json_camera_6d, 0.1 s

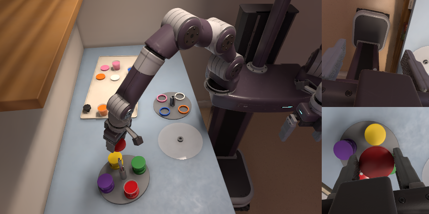R -166 130 790, -22 59 78, 48 -63 61, 58. L 428 89 654, 0 70 72, -100 0 0, 94. Base. Camera 853, 0 -70 -72
{"right": {"position": [-0.166, 0.130, 0.790], "rotation": [-0.851, -0.505, 0.141, 0.476, -0.630, 0.614], "gripper": 0.058}, "left": {"position": [0.428, 0.089, 0.654], "rotation": [-0.004, 0.716, -0.698, -1.000, -0.003, 0.004], "gripper": 0.094}, "base": [0.000, 0.000, 0.000]}

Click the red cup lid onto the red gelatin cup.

{"right": {"position": [-0.144, 0.163, 0.748], "rotation": [-0.853, -0.500, 0.147, 0.475, -0.628, 0.617], "gripper": 0.044}, "left": {"position": [0.428, 0.089, 0.654], "rotation": [-0.004, 0.716, -0.698, -1.000, -0.003, 0.003], "gripper": 0.094}, "base": [0.000, 0.000, 0.000]}
